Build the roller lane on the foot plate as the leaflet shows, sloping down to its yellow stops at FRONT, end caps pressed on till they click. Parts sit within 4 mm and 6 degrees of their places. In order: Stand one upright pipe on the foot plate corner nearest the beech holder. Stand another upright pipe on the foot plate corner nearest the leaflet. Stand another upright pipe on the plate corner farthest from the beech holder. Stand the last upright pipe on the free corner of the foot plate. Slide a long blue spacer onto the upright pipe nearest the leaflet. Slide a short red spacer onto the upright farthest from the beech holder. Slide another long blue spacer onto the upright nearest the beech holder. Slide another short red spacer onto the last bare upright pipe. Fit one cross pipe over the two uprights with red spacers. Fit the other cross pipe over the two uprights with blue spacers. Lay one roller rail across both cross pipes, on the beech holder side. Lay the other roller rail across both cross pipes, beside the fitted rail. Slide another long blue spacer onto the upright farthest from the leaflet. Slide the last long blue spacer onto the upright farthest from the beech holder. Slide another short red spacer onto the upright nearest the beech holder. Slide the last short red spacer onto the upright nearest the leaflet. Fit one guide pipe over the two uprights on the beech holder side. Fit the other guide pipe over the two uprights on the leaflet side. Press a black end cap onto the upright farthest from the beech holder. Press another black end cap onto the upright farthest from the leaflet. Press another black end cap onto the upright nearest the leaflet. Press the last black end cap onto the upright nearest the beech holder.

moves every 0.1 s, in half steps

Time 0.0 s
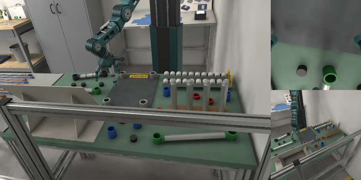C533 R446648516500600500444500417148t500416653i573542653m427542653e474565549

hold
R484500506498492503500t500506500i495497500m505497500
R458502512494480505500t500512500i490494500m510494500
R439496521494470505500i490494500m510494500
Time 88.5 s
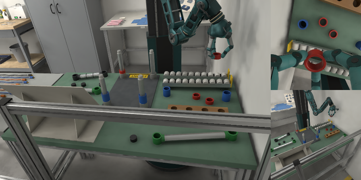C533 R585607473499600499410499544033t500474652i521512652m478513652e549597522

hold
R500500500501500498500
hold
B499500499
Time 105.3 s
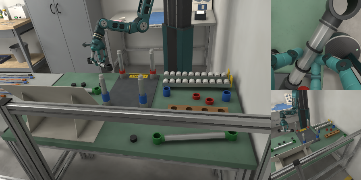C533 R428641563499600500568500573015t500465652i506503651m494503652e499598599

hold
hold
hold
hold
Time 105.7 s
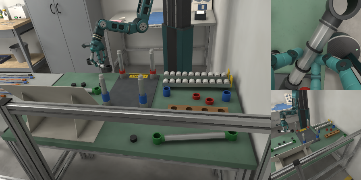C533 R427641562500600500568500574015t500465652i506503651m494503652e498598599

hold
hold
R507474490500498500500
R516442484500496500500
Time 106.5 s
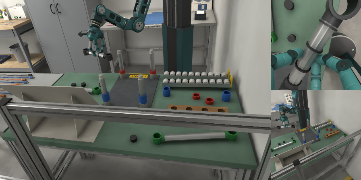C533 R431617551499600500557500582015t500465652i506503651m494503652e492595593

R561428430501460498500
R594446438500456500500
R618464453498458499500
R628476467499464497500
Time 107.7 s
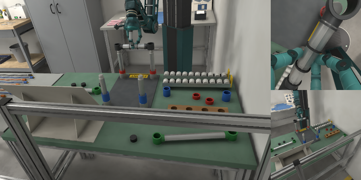C533 R487609542500600501523500597015t500465652i506503651m494503652e515601595

hold
hold
R505510503497502498500
R508520506494504498500
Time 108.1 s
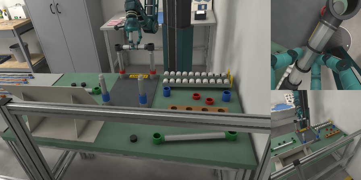C533 R488611542501600499524500597015t500465652i506503651m494503652e515601596

R505526506496502499500
R501528503
R500534500
R500540500
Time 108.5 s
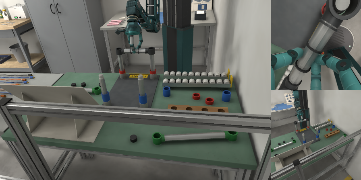C533 R488618542501600498525502597015t500465652i506503651m494503652e519602602

R500548500
R500556500
R502560501
R501560503
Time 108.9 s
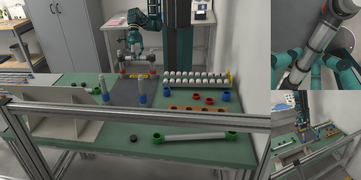C533 R488630542501600498524501597015t500465652i506503651m494503652e523603609

R500558500
R500558500
R500554500
R500546500
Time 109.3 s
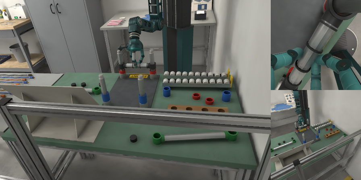C533 R488642542501600498524501597015t500465652i506503651m494503652e526603613

R500526500
R502508501
hold
hold
R500502500m519489485
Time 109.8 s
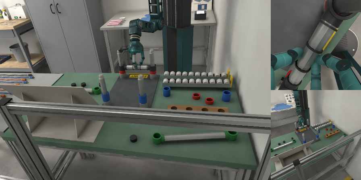C533 R488644542501600498524502597015t500465652i506503651m494503652e527603614

Rt500513496i492495493m509495492
Rt500502499i513508500m487508500
Rt500495500i526515501m474515501
Rt500493500i530517502m470517502
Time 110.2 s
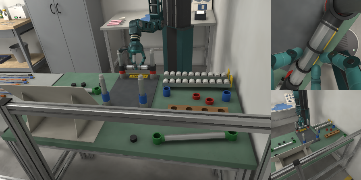C533 R488644542501600498524502597038t500463652i520511652m480511652e527603614

Rt500493500i525514501m475514501
Ri512507500m488507500
Rt500499500i504502500m497502500
R500494500t500501500
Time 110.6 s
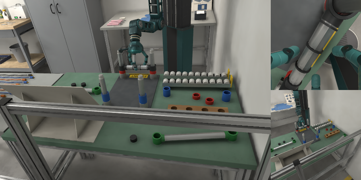C533 R488644543501600498524502597068t500458652i537521652m463521652e527603614

R498474499
R498446499
R496416499500502500500i499500500
R489396502
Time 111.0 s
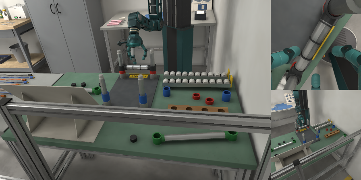C533 R487631542501600497525502597066t500459652i536521652m464521653e525603611

R471388504500508500500
R449394506502512501500
R425412509503516499500
R404432512503516499500
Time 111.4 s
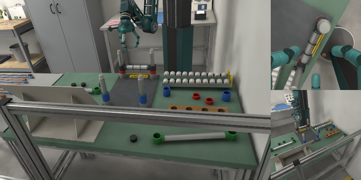C533 R478612544500600497532503595066t500459652i536521652m464521653e514602598

R389454513503514499500
R382472513503508499500
R382498513503504499500
R384522512502504501500
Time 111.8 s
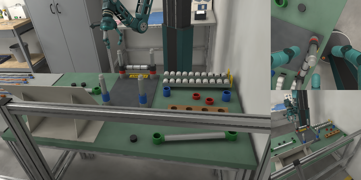C533 R451607547501600499539500592066t500459652i536521652m464521653e497596590

R397550511501506503500
R413576510501506503500
R434598508501506503500
R451608507501506503500
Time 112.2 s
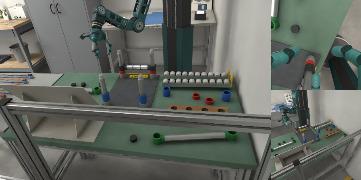C533 R434621548501600500543500590066t500459652i536521652m464521653e492595592

R467610506
R475600505
R484580501
R492558502
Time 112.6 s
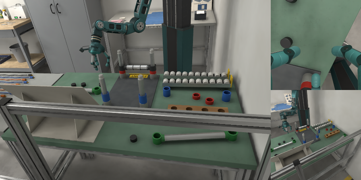C533 R428642549501600500544500590066t500459652i536521652m464521653e493596594

R497532501
hold
hold
hold
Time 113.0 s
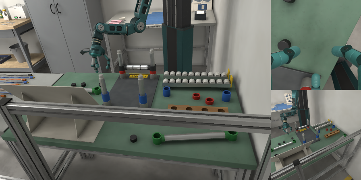C533 R428645549500600500544500590066t500459652i536521652m464521653e494596594

B501500500
B506500502
B516500505
B528500505
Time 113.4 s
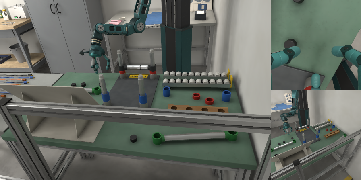C533 R427644544500600499541501591066t500459652i536521652m464521653e493596592

B540500502
B550499504
B557499507
B562499511
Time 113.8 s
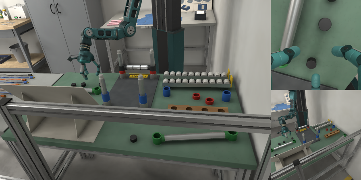C533 R414645529500600500538500592066t500459652i536521652m464521653e477596578

B566499515
B567499516
B565499518
B561499518
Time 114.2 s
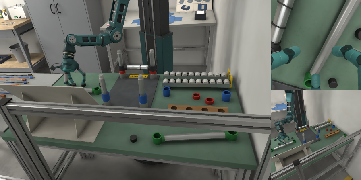C533 R394645503500600500533500595066t500459652i536521652m464521653e457596559

B555499518
B548498516
B538498514
B526498512
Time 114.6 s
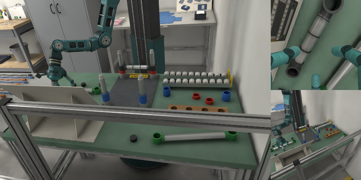C533 R383645487500600500529500596066t500459652i536521652m464521653e442596544

B514498510
hold
hold
hold
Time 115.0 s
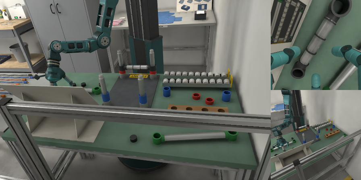C533 R383645485500600500528500596066t500459652i536521652m464521653e440596541

hold
hold
hold
hold
